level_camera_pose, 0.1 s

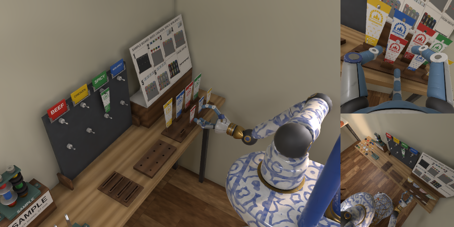R 145 1006 1147, -84 -4 54, 53 11 84, 72, tips 0 -44 147, 38 22 147, -38 22 147. Base. Camera 1088, 0 65 76, 100 0 0
R536752537416496554553511584072t500500500i500500500m500500500 B500500500

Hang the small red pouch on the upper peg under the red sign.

R535751538416496554554511584071i500501500
